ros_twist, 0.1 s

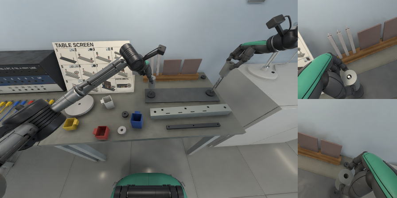R 616 -399 217, 3 34 -94, 100 -9 0, 20, tips 15 22 124, 16 69 125, 6 45 63, -10 43 56, -22 42 51. L 603 -13 142, 4 -34 -94, -100 -9 -1, 20, tips 15 -22 124, 16 -69 125, 6 -45 63, -10 -43 56, -22 -42 51. Base. Head 0 38. Camera 174 0 480, 64 0 -76, 0 -100 0

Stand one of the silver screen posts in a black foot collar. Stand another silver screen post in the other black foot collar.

right_twist: {linear: {x: 0.000, y: 0.000, z: 0.000}, angular: {x: 0.00, y: 0.00, z: 0.00}}
right_gripper: {position: 0.005}
right_thumb: {thumb_x: 0.000, thumb_y: 0.000, thumb_z: 0.000}
right_index: {index_x: 0.000, index_y: 0.000, index_z: 0.000}
right_middle: {middle_x: 0.000, middle_y: 0.000, middle_z: 0.000}
right_ring: {ring_x: 0.000, ring_y: 0.000, ring_z: 0.000}
right_little: {little_x: 0.000, little_y: 0.000, little_z: 0.000}
left_twist: {linear: {x: -0.002, y: -0.002, z: -0.034}, angular: {x: 0.00, y: 0.00, z: 0.00}}
left_gripper: {position: 0.004}
left_thumb: {thumb_x: 0.000, thumb_y: 0.000, thumb_z: 0.000}
left_index: {index_x: 0.000, index_y: 0.000, index_z: 0.000}
left_middle: {middle_x: 0.000, middle_y: 0.000, middle_z: 0.000}
left_ring: {ring_x: 0.000, ring_y: 0.000, ring_z: 0.000}
left_little: {little_x: 0.000, little_y: 0.000, little_z: 0.000}
cmd_vel: {linear: {x: 0.000, y: 0.000}, angular: {z: 0.00}}
head: {pan: 0.00, tilt: 0.00}
